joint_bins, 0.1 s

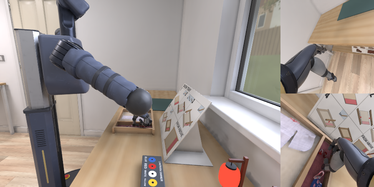R joints 58 40 -98 126 19 -99 110, 410 -150 21, -1 -5 -100, 93 -37 1, 20, tips 17 23 106, 17 71 108, 6 43 74, -10 40 66, -21 39 59. L joints 36 133 -80 138 30 -18 83, 264 496 164, 0 0 -100, -94 -35 0, 96, tips 15 12 123, 21 -106 124, 4 -106 126, -12 -107 122, -28 -104 103. Torso joints 671. Base. Camera 147 -855 408, 32 92 -24, 94 -33 2

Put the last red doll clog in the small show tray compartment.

130 129 131 132 132 124 127 51 128 128 128 128 128 128 128 128 128 128 128 128 128 128 128 128 128 128 128 128 128 128 255 128 128 128 128 128 128 128 128 128 128 128 128 128 128 128 128 128 128 128
